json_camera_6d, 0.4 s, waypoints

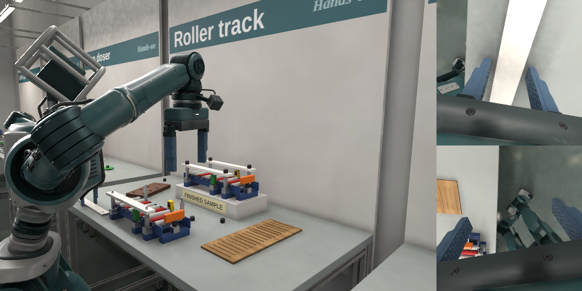R -69 36 715, -1 99 13, -48 11 -87, 110. L -599 264 1463, -1 99 13, 73 -8 68, 48. Base. Camera 468, 1 -99 -13
{"right": {"position": [-0.069, 0.036, 0.715], "rotation": [0.875, 0.067, -0.480, -0.485, 0.110, -0.868], "gripper": 0.110}, "left": {"position": [-0.599, 0.264, 1.463], "rotation": [-0.682, -0.101, 0.725, 0.732, -0.081, 0.677], "gripper": 0.048}, "base": [0.000, 0.000, 0.000]}

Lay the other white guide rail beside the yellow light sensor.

{"right": {"position": [-0.069, 0.036, 0.715], "rotation": [0.875, 0.067, -0.480, -0.485, 0.110, -0.868], "gripper": 0.110}, "left": {"position": [-0.599, 0.263, 1.462], "rotation": [-0.681, -0.101, 0.725, 0.732, -0.082, 0.677], "gripper": 0.008}, "base": [0.000, 0.000, 0.000]}
